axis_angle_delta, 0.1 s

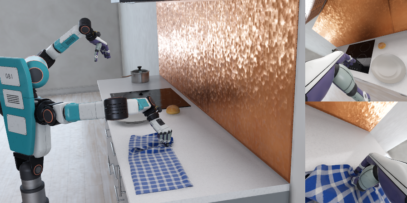R 387 -579 926, 0 1 -100, -17 -99 -1, 0, tips 15 39 121, 16 58 121, 6 34 80, -9 30 73, -18 31 65. L 560 -54 1314, 0 0 -100, -100 0 0, 93, tips 15 10 122, 21 -103 119, 4 -105 123, -13 -106 119, -28 -102 98. Camera -1073 -1524 1615, 79 55 -26, 56 -83 -5

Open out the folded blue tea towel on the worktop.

right position: 0.0 0.0 0.0; gripper: 0.4; thumb: 0.0 -0.8 0.2; index: -0.1 0.6 0.1; middle: 0.0 0.1 0.5; ring: 0.0 0.2 0.5; little: 0.0 0.1 0.2
left position: 0.0 0.0 0.0
